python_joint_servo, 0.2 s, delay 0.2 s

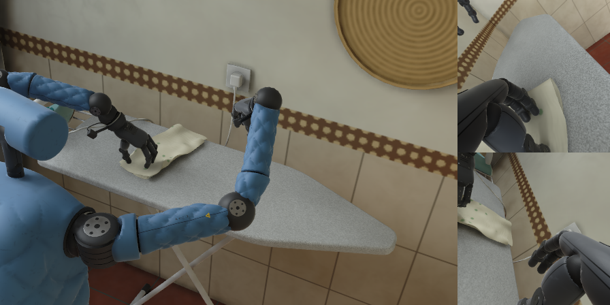R joints 115 56 -60 72 100 -83 -34, 657 -381 1071, 26 0 -96, 62 77 17, 49, tips 17 14 124, 27 80 125, 6 80 125, -16 80 121. L joints 128 16 -106 94 105 -40 -3, 567 -67 899, 14 -1 -99, -24 97 -4, 45, tips 17 -16 124, 26 -77 124, 6 -78 124, -15 -77 121. Torso joints 175. Camera -645 -861 1930, 77 31 -56, 42 -91 7
right.servo_j([2.005, 0.974, -1.040, 1.251, 1.746, -1.447, -0.601])
right.gripper.move(0.049)
right.move_thumb(0.017, 0.014, 0.124)
right.move_index(0.027, 0.080, 0.125)
right.move_middle(0.006, 0.080, 0.125)
right.move_ring(-0.016, 0.080, 0.121)
left.servo_j([2.230, 0.287, -1.845, 1.642, 1.830, -0.706, -0.046])
left.gripper.move(0.045)
left.move_thumb(0.017, -0.016, 0.124)
left.move_index(0.026, -0.077, 0.124)
left.move_middle(0.006, -0.078, 0.124)
left.move_ring(-0.015, -0.077, 0.121)
torso.move(0.175)

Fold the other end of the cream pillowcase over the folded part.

right.servo_j([2.005, 0.973, -1.040, 1.249, 1.746, -1.448, -0.602])
right.gripper.move(0.050)
right.move_index(0.026, 0.080, 0.125)
right.move_ring(-0.015, 0.080, 0.121)
left.servo_j([2.229, 0.290, -1.850, 1.655, 1.819, -0.698, -0.032])
left.move_middle(0.006, -0.077, 0.124)
